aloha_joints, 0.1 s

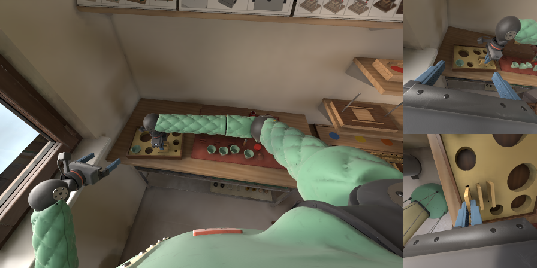R joints 52 18 -81 92 54 -87 -4, 676 91 90, 0 0 -100, 97 -24 0, 7. L joints -20 12 15 141 43 -67 -23, 532 297 286, 78 -37 -50, -43 -90 0, 110. Torso joints 915. Base. Head -13 52. Camera 133 -15 867, 59 -14 -79, -22 -97 0
[-0.352, 0.206, 0.257, 2.460, 0.746, -1.165, -0.410, 1.00, 0.908, 0.314, -1.415, 1.610, 0.934, -1.526, -0.069, 0.06, 0.915, 0.000, 0.000, 0.000, -0.226, 0.909]

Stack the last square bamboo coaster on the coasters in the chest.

[-0.352, 0.206, 0.257, 2.460, 0.746, -1.165, -0.410, 1.00, 0.904, 0.311, -1.417, 1.604, 0.930, -1.521, -0.070, 0.05, 0.915, 0.000, 0.000, 0.000, -0.224, 0.908]
